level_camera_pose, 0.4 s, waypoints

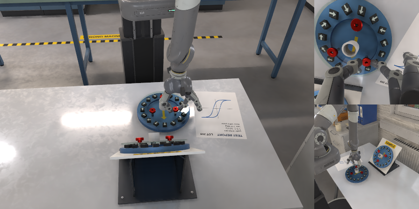R 85 801 831, 0 100 -1, 96 0 28, 21, tips 0 -24 175, 30 107 171, 0 20 177, -30 99 175. Base. Camera 1600, 0 69 73, 100 -1 0
R521700458500600499596500528021t500500500i500500500m500500500r500500500 B500500500

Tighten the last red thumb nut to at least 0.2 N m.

R521700458500600499596500528026t500497500i500497502m500503500r500498501
